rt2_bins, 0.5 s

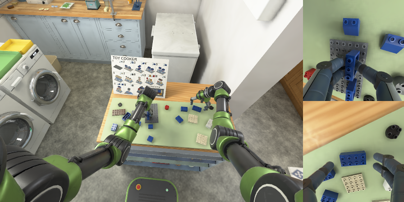R 665 -284 61, 0 0 -100, -32 -95 0, 82, tips 0 -50 145, 12 49 146, -12 49 147. L 559 72 47, -3 -27 -96, -10 96 -26, 0, tips 0 3 142, 12 -5 145, -12 -4 146. Base. Camera 107 5 902, 56 5 -83, 9 -100 0

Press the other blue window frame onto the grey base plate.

0 128 128 128 128 128 128 90 128 128 128 128 128 128 128 128 128 127 128 127 121 128 128 255 128 128 128 128 128 128 128 128 128 128 128 128
